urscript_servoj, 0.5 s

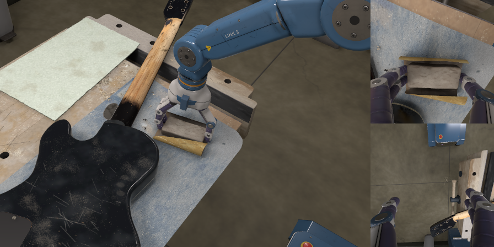R joints 135 0 59 0 -75 -90, 661 -225 215, 0 0 -100, 0 100 0, 126, tips 0 -75 146, 12 74 147, -12 74 147. L joints 125 0 78 0 -45 15, 630 226 23, 1 1 -100, -97 -26 -1, 97, tips 0 60 147, 12 -54 147, -12 -55 147. Torso joints 742. Camera 325 786 739, 32 -59 -74, -82 -56 9
servoj([2.3541, -0.0001, 1.0279, 0.0002, -1.3075, -1.5710]) # right
rq_move(0) # right
set_thumb([0.000, -0.075, 0.146]) # right
set_index([0.012, 0.074, 0.147]) # right
set_middle([-0.012, 0.074, 0.147]) # right
servoj([2.1809, -0.0015, 1.3597, -0.0060, -0.7894, 0.2657]) # left
rq_move(58) # left
set_thumb([0.000, 0.060, 0.147]) # left
set_index([0.012, -0.054, 0.147]) # left
set_middle([-0.012, -0.055, 0.147]) # left
set_torso([0.742])

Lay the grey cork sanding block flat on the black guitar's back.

servoj([2.3533, -0.0001, 1.0276, 0.0003, -1.3083, -1.5710]) # right
servoj([2.2671, 0.0051, 1.3656, -0.0107, -0.8696, 0.2630]) # left
rq_move(90) # left
set_thumb([0.000, 0.050, 0.147]) # left
set_index([0.012, -0.045, 0.147]) # left
set_middle([-0.012, -0.046, 0.147]) # left
